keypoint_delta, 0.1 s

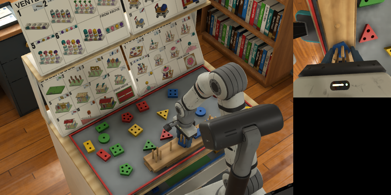R 118 1414 1035, 0 100 0, -57 0 82, 56. Base. Camera 2299, -2 74 68, 100 3 0

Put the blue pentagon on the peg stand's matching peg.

R500498500506500492494500508 B500500500
